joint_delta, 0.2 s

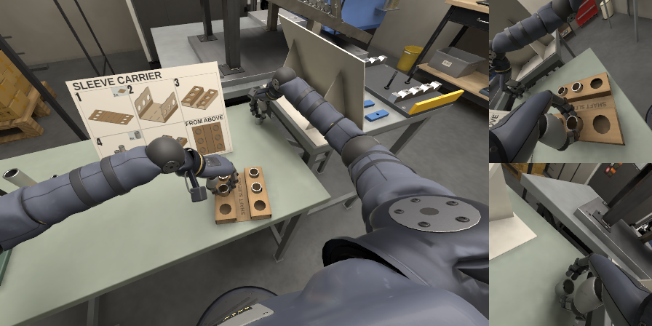R joints 47 44 -30 73 48 -67 9, 668 -403 40, 0 0 -100, 100 0 0, 37, tips 15 23 124, 23 74 125, 6 74 125, -10 40 65, -21 39 58. L joints 75 14 -88 102 74 -54 3, 412 -128 50, 0 0 -100, -9 100 0, 22, tips 14 -28 124, 24 -65 126, 7 -66 126, -10 -43 56, -22 -42 51. Torso joints 677. Base. Camera 117 -37 534, 56 -30 -77, -48 -88 0

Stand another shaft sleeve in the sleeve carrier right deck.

R499499500499499502500481t499510500i500488500m500489500r500500502l501500501 L495500493497494508499485t503483495i498511497m500507498r500500500l500500500 B500500500
